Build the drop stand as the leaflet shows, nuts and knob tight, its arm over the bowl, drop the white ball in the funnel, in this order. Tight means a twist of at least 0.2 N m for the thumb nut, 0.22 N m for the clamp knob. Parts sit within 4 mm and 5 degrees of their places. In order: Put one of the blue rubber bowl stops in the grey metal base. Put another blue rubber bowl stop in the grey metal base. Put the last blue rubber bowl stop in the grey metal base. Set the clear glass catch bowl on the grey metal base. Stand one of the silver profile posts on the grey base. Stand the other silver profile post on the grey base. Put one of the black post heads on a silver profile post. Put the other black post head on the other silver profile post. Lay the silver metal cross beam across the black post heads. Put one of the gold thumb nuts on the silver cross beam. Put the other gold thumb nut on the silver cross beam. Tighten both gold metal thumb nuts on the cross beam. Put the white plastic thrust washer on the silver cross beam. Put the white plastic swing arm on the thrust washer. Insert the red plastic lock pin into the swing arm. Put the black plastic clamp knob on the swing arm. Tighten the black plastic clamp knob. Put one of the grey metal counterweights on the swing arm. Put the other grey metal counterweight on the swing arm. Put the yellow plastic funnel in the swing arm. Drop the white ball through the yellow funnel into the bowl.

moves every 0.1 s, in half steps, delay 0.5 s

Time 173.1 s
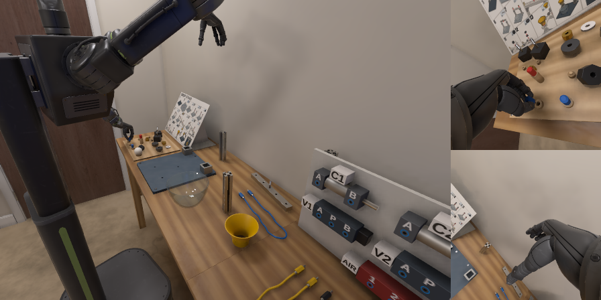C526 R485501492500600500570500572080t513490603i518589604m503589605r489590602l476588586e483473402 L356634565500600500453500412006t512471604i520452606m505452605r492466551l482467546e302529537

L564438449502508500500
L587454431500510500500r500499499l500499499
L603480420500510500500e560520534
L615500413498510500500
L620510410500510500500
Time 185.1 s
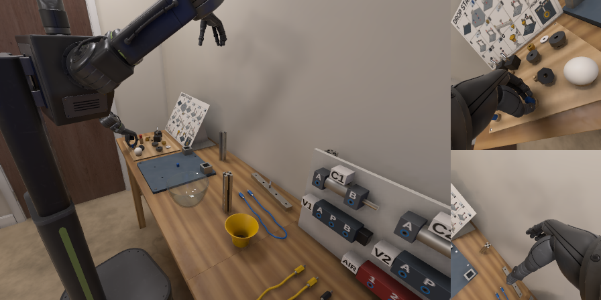C526 R485501492500600500570500572080t513490603i518589604m503589605r489590602l476588586e483473402 L365640552500600500432500427013t513474604i520449605m505448605r491467556l482467550e306534538

Lm499505498
Lr500500498l501500498
Li498507498m500506498r500500498l501500498
L500496500r500500498
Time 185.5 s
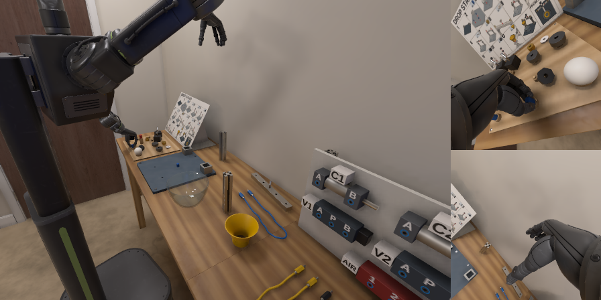C526 R485501492500600500570500572080t513490603i518589604m503589605r489590602l476588586e483473402 L365640552500600500432500427009t513473605i520452606m505451605r491467556l482467550e306534538

L500488500r500500498l500500498e501488504
L500478498
L498470498r500500498l500500498
L498468498
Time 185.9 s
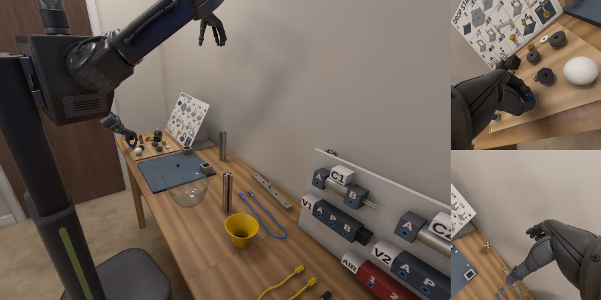C526 R485501492500600500570500572080t513490603i518589604m503589605r489590602l476588586e483473402 L365640552500600500432500427007t512470604i520452606m505450605r491466553l482467548e306534538

L498476498
Lr500499498l500499499
hold
hold
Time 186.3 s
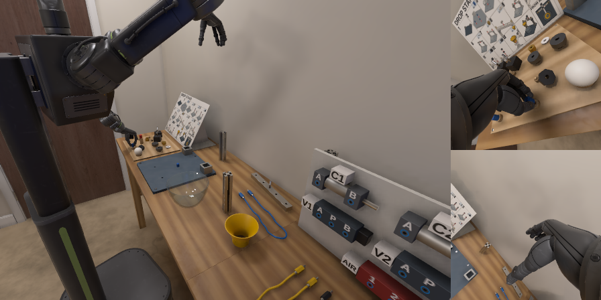C526 R485501492500600500570500572080t513490603i518589604m503589605r489590602l476588586e483473402 L365638553500600500432500427007t512471604i520452606m505451605r492467550l482467546e306533538

hold
L506484491500502500500m500505497r500499499l500499499
L514470481500506500500
L529448461500510500500
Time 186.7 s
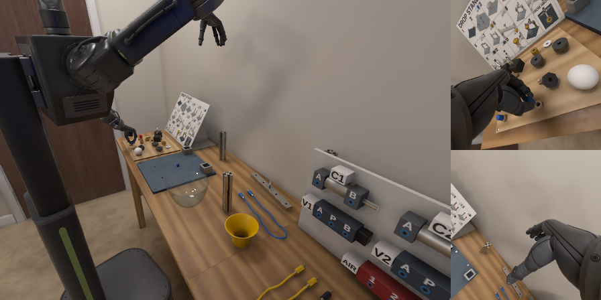C526 R485501492500600500570500572080t513490603i518589604m503589605r489590602l476588586e483473402 L364634553500600500432500427007t512471604i520452606m505451605r492466548l482466544e304530538

L546440440500514500500
L565450418500518500500
L579470401500520500500
L588490388500522500500
L593502383500522500500
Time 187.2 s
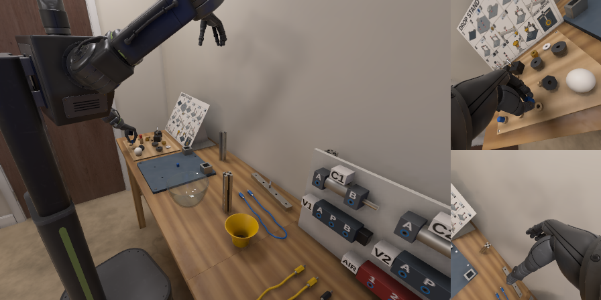C526 R485501492500600500570500572080t513490603i518589604m503589605r489590602l476588586e483473402 L366632551500600500431500428007t512471604i520452606m505451605r492465547l482465543e303529537

L594506381500522500500
L592508379500520500500
L590508380500520500500
L590508378498520498500e621568506
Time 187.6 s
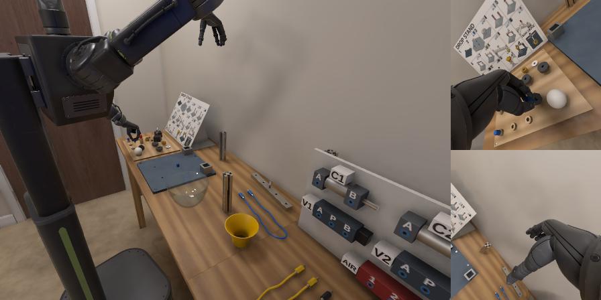C526 R484501492500600500570500572080t513490603i518589604m503589605r489590602l476588586e483473402 L374625541500600500425500434007t512471604i520452606m505451605r492465547l482465543e304529538

L590510380498522498500
L592510381498522498500
L593510383500520500500e631564473
L593508385500520500500e629560463
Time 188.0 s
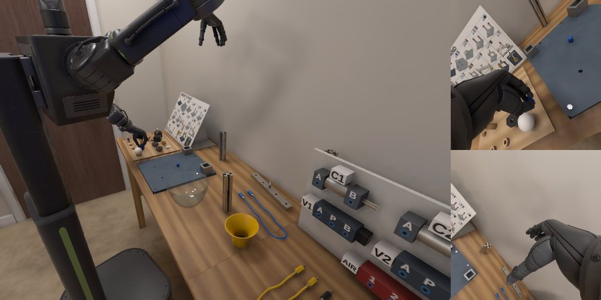C526 R485501492500600500570500572080t513490603i518589604m503589605r489590602l476588586e483473402 L391626519499600501417500444006t512470604i520452606m505451605r492465547l482465543e318538542

L589510384500520500500e627554452
L586516390500520500500e614548445
L574528406500518500500e594542445
L559540425500516498500e571538448
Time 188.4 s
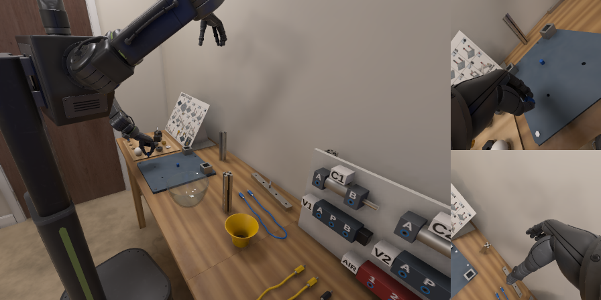C526 R485501492500600500570500572080t513490603i518589604m503589605r489590602l476588586e483473402 L406627500500600500411500454006t512470604i520452606m505451605r492465547l482465543e338550542

L537540453498512498500
L518534475
L504520491
hold
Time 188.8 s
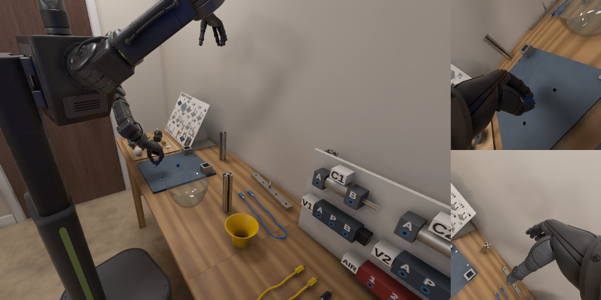C526 R485501492500600500570500572080t513490603i518589604m503589605r489590602l476588586e483473402 L421630482499600500406500465006t512470604i520453606m505451605r492465547l482465543e359559535

hold
L498500500500500500500
hold
hold
